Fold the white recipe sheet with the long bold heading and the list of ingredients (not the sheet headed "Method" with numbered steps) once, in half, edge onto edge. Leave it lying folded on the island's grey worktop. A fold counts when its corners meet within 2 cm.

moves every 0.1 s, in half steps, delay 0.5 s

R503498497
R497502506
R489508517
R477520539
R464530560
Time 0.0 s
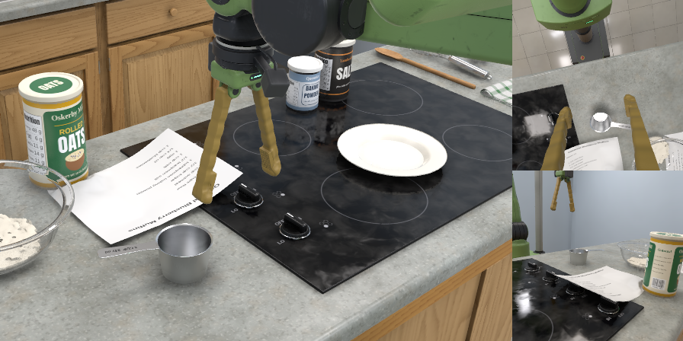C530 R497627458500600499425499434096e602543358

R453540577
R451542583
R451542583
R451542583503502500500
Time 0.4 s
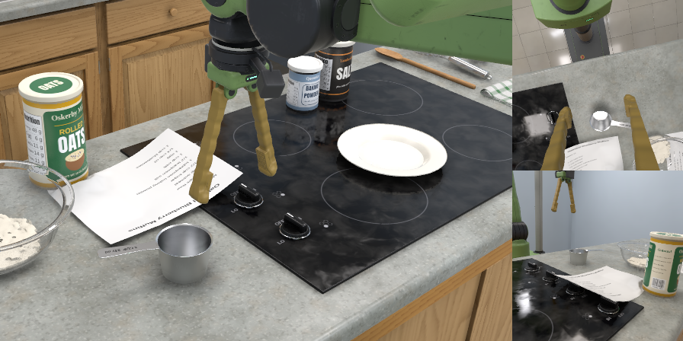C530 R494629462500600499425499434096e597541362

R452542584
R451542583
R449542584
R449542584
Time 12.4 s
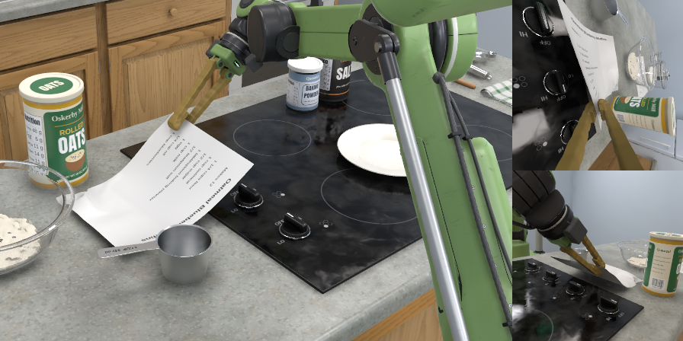C530 R467658561444567451449426456001e551576464

R480460481515500484500
R487466490511500488500
R493468496510500490500
R494472497508500491500
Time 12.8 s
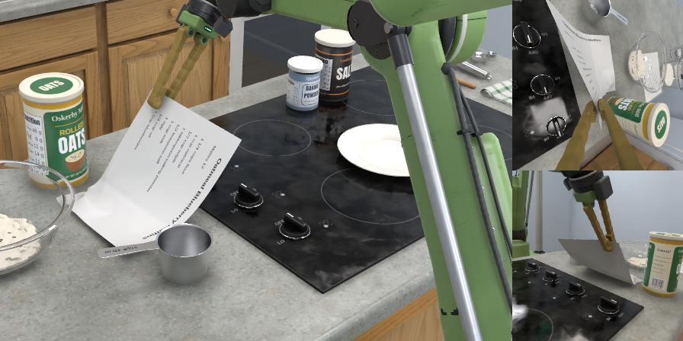C530 R458644554460585465436447444001e547564448

R494474494507500493500
R497478497506502494500
R499486499504502496500
R500492497
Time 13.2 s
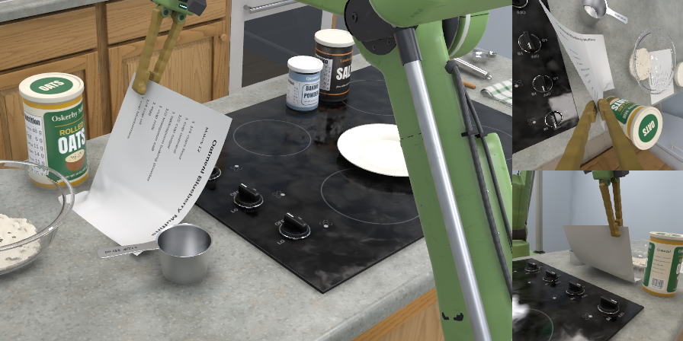C530 R455637551469591473432458440001e546561443

hold
hold
hold
hold
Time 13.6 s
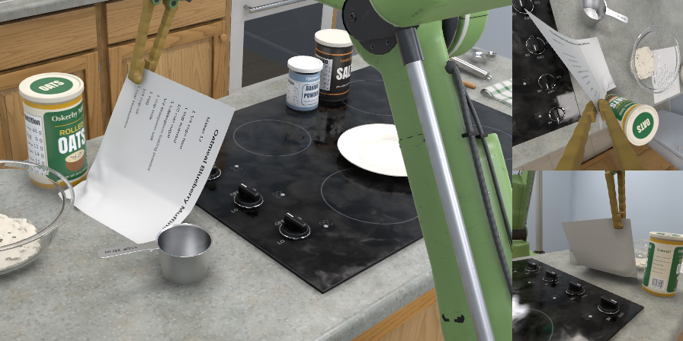C530 R454632551474594478429466439001e544560440

hold
hold
hold
hold
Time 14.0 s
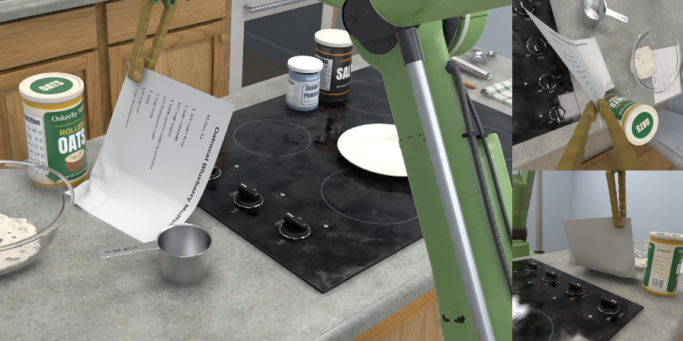C530 R453632551474594478429466439001e544560440

hold
hold
hold
hold
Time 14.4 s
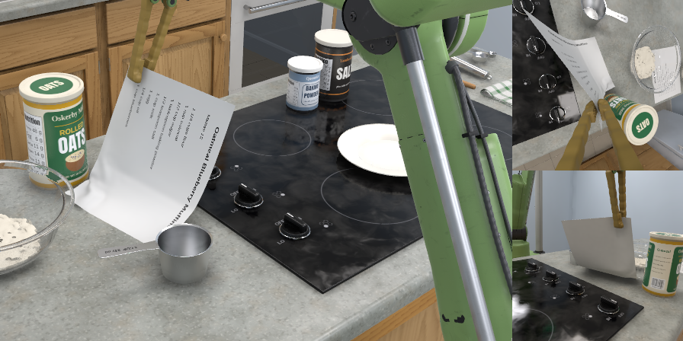C530 R454632551474594478429466439001e544560440

hold
hold
hold
hold
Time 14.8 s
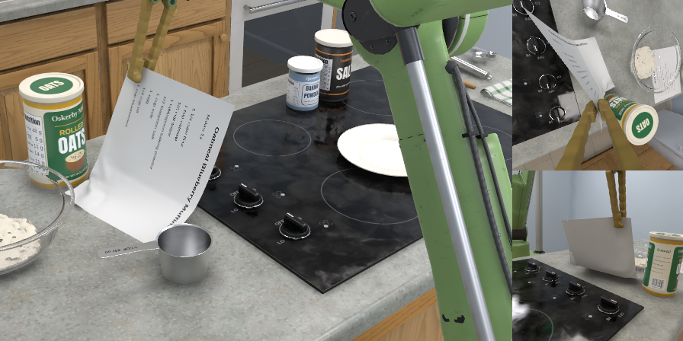C530 R453632551474594478429466439001e544560440

hold
hold
hold
hold
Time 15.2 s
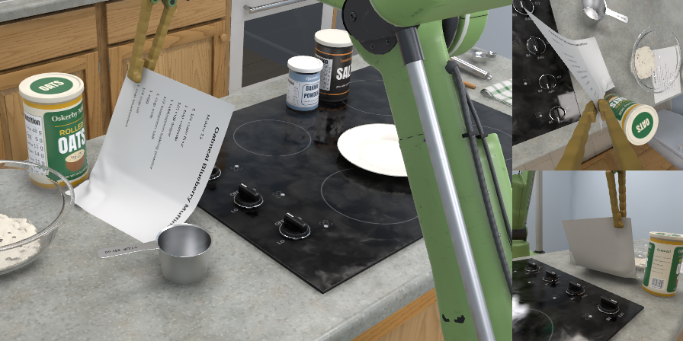C530 R453632551474594478429466439001e544560440

hold
hold
hold
hold
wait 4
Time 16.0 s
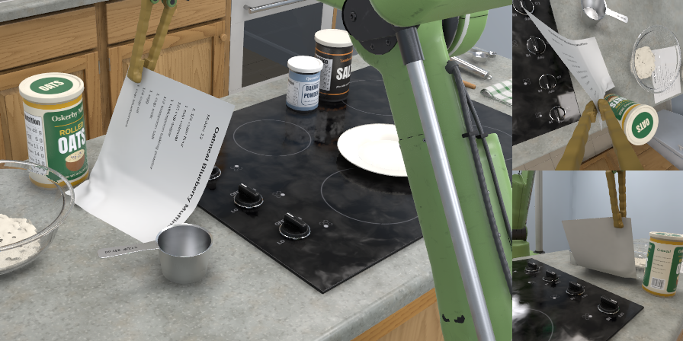C530 R453632551474594478429466439001e544560440

hold
hold
hold
hold
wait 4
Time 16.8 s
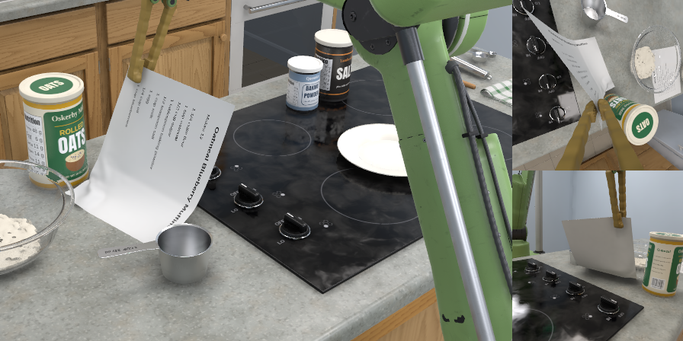C530 R453632551474594478429466439001e544560440

hold
hold
hold
hold
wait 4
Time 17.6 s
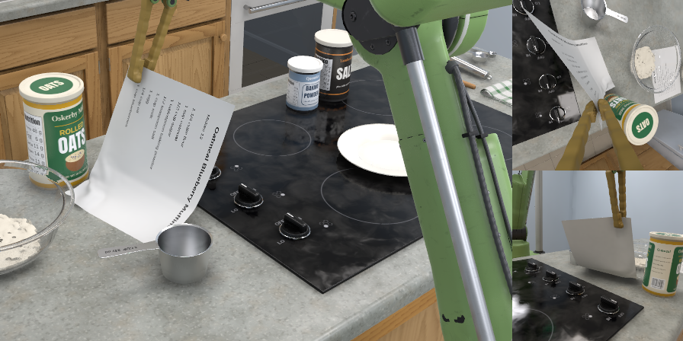C530 R453632551474594478429466439001e544560440

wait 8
R503500500
R504510501496498504500
R507522501490498510500
R511542503486500517500
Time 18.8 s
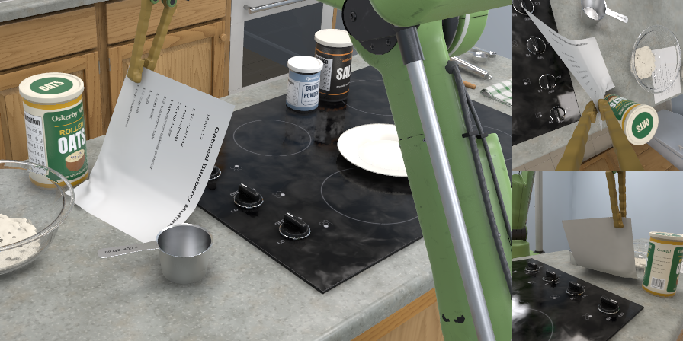C530 R453632551474594478429466439001e544560440

R514558505481502523500
R519566510478500526500
R521568512476500527500
R524566512476500527500
R524564515476498527500
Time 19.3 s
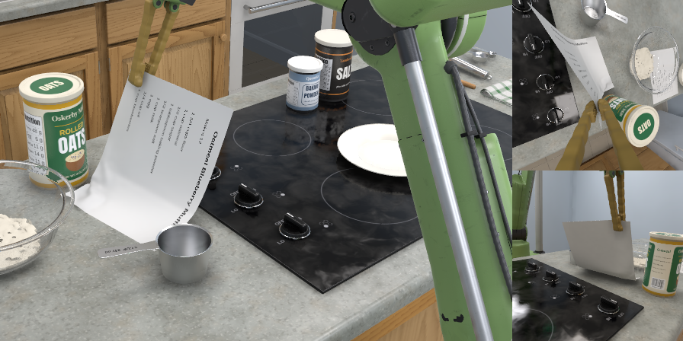C530 R454635551471592474431461439001e545561442

R523564517476498525500
R524562515479500522500
R521556512483500517500
R517548508488500513500
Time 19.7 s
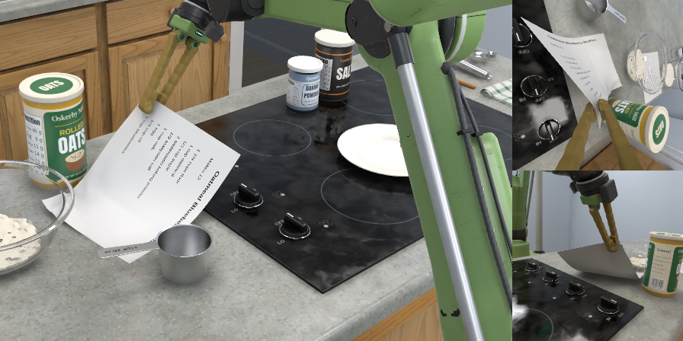C530 R458649553454580461440440448001e548566450

R510536507492500509500
R507522504496500504500
hold
R501500499
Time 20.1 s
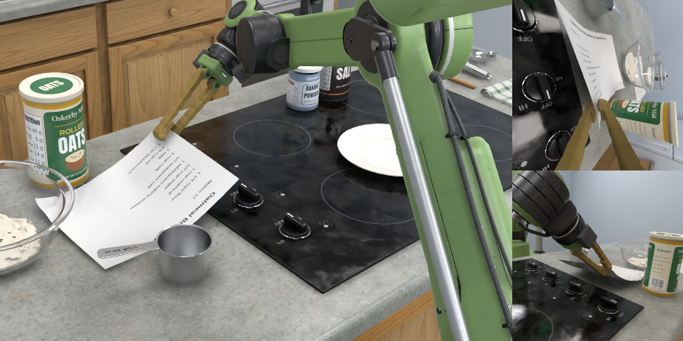C530 R462664557440562449454421460001e550576464

hold
hold
hold
hold
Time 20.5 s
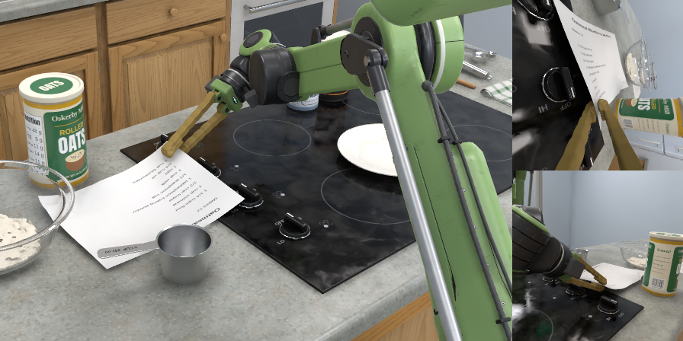C530 R465673558436553445460415465001e550583470

hold
hold
hold
hold
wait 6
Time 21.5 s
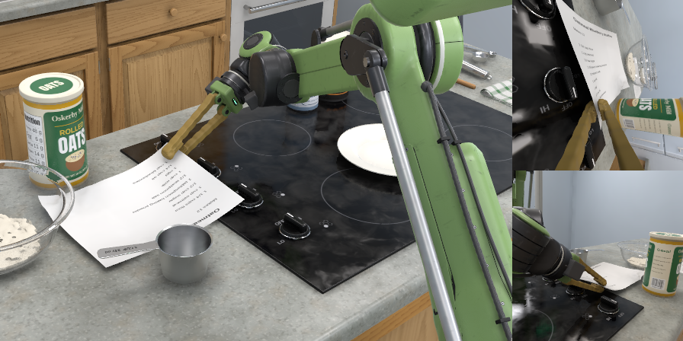C530 R465673558436553445459415465001e550583470

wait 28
R501498499501500501521
hold
hold
hold
hold
hold
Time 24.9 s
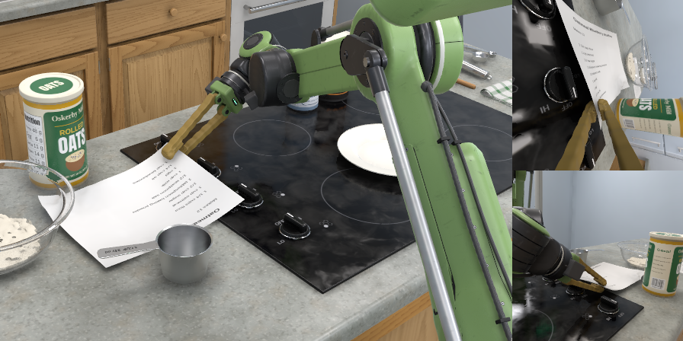C530 R465673558436553445460415465001e550583470

hold
hold
R503496500
R504494501
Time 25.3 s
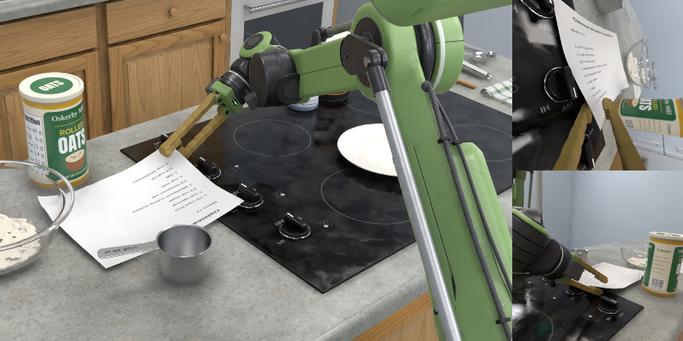C530 R465673558436553445460415465022e550583470

R506492503501500499500
R513486510503500494500
R524478518507500490500
R530470521512500487500
R530462518517500483519
R518454501519500477500
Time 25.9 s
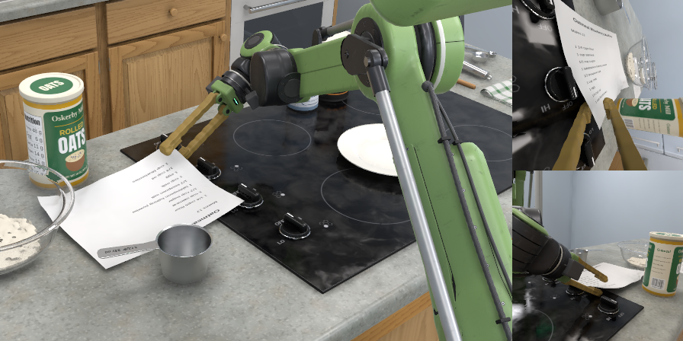C530 R465673559436554445460416464022e550583470

R507448481525500471535
R491458455530500465500
R477474434532500464540
R467492421532500464534
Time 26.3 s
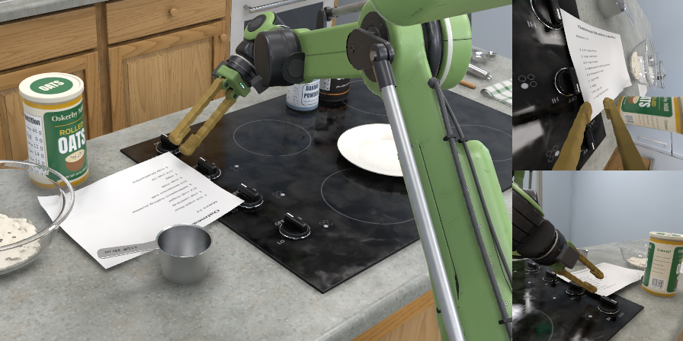C530 R470668563441562449453422459022e552580469

R467502416532500464535
R469508417529500467500
R470514421526500470526
R472520426524500473500
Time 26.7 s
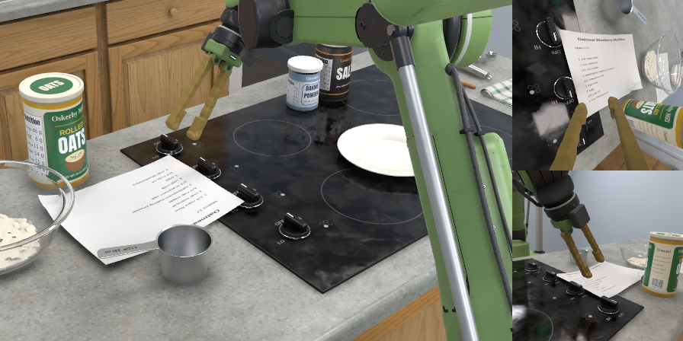C530 R469659555461585466436448444049e550564450

R475520428521500476511
R481516445515500481500
R487510462510500487500
R494506480506500494500
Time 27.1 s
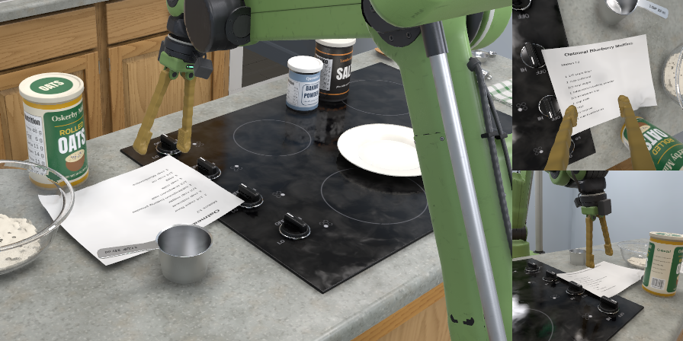C530 R462662537484598487426479436085e547554430

R500500492
R504496499500500500500
hold
R500498500500500500490
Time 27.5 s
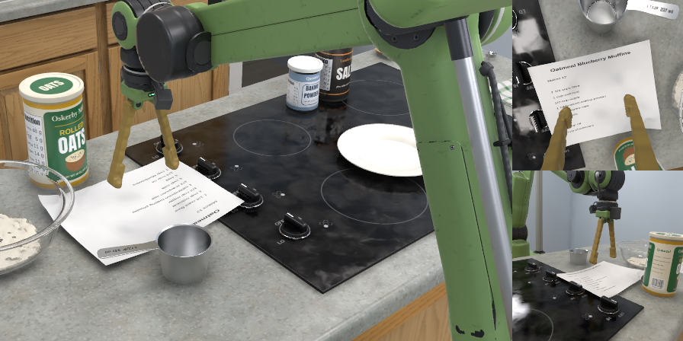C530 R457666525499600499424499434096e545551421

R492500506503500503500
R478504512506500506474
R465508519509500508500
R458512526510500513464
